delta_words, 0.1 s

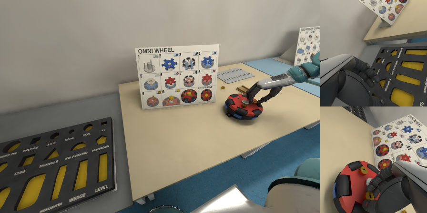R 443 328 374, -2 100 1, -94 -2 35, 14, tips 15 32 124, 23 61 125, 6 60 125. L -430 244 13, 0 100 0, -22 0 -98, 31, tips 15 -24 125, 24 -70 126, 6 -70 125. Base. Head -23 44. Camera 416, 0 70 72, 100 0 0

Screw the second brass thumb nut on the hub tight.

R left 1 near 1 cw 27 close 14t501511497i499495499m501496498 L right 0 close 1t500500500m500501500 B500500500 E501500
